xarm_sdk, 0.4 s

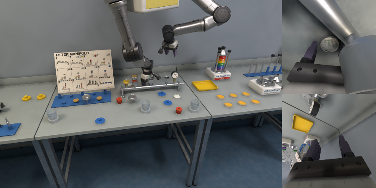R -10 -209 280, 9 -41 -91, 98 21 0, 53. L 105 -86 23, 0 0 -100, 3 100 0, 62. Base. Camera -786 846 732, 61 -59 -52, -70 -71 -1
right.set_servo_cartesian([-9.8, -209.2, 279.5, 180.0, 25.0, 102.0])
right.set_gripper_position(483)
left.set_servo_cartesian([105.1, -86.1, 23.3, 180.0, 0.2, 178.1])
left.set_gripper_position(562)
base.move(0.0, 0.0, 0.0)

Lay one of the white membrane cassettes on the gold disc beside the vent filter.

right.set_servo_cartesian([-9.8, -209.3, 279.6, 180.0, 25.0, 102.0])
left.set_servo_cartesian([105.2, -86.3, 15.2, 180.0, 0.2, 178.1])
base.move(-0.1, -0.1, 0.0)
